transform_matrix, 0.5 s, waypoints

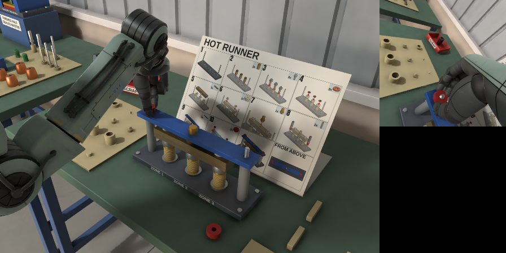R 389 348 157, 0 0 -100, 20 98 0, 21, tips 19 37 148, 31 77 149, 8 77 149, -13 48 77. Base. Camera 341 -407 597, 16 81 -56, 98 -20 -1
matrix: -0.980 0.197 -0.001 0.389 0.197 0.980 0.001 0.348 0.001 0.001 -1.000 0.157; gripper: 0.021; thumb: 0.019 0.037 0.148; index: 0.031 0.077 0.149; middle: 0.008 0.077 0.149; ring: -0.013 0.048 0.077
base: 0.000 0.000 0.000

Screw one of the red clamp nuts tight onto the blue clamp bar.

matrix: -0.628 0.778 -0.003 0.388 0.778 0.628 0.000 0.350 0.002 -0.002 -1.000 0.157; gripper: 0.004; thumb: 0.027 0.079 0.129; index: 0.028 0.057 0.142; middle: 0.007 0.055 0.139; ring: -0.013 0.049 0.071
base: 0.000 0.000 0.001
